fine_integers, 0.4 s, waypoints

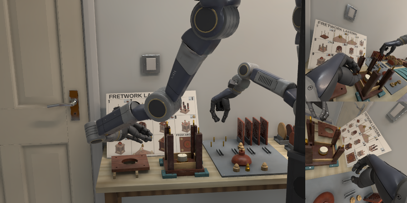R 451 -157 173, 0 0 -100, 93 36 0, 12, tips 15 33 124, 24 61 126, 6 60 125, -10 40 66, -22 39 60. L 502 167 146, -36 -79 -49, -83 51 -22, 11, tips 15 -34 124, 21 -60 126, 4 -60 125, -12 -60 122, -28 -62 109. Base. Camera -661 887 581, 82 -53 -21, -54 -84 -3
45116,-15747,17330,-17758,-25910,-46,1229,1492,3306,12431,2409,6064,12577,637,6007,12512,-1013,4007,6601,-2174,3880,5954,50180,16684,14585,9497,-19811,8287,1088,1512,-3374,12430,2101,-5967,12576,409,-5956,12510,-1247,-6024,12175,-2785,-6243,10942,0,0,0

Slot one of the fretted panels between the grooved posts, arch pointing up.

49699,-28961,16509,-11712,-29200,-23,1228,1499,3298,12430,2410,6052,12581,635,5988,12514,-1017,4017,6571,-2155,3877,5966,50184,16682,14580,9497,-19815,8284,1045,1522,-3385,12431,2098,-5961,12577,410,-5922,12558,-1248,-6016,12177,-2778,-6239,10944,-6,-1,0
